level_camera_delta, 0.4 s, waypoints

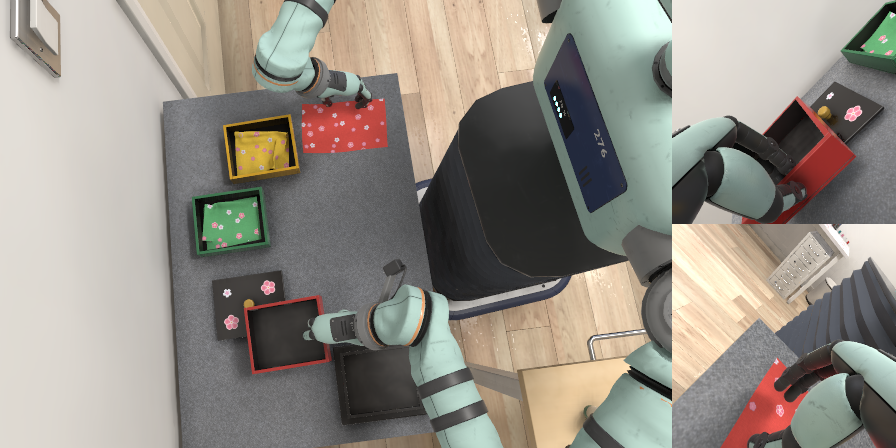R -1 887 425, 1 100 -1, 100 0 7, 41, tips 13 12 105, 18 66 106, 3 66 106. L -33 842 11, -18 98 -3, 97 19 18, 0, tips 15 -34 103, 19 -46 105, 5 -47 104. Base. Camera 918, -2 98 21, 100 2 0

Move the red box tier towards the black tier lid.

R500500500500500500499t500499500i500501500m500500500 L543505569499505505500t503480490i497518490m500507496 B500500500
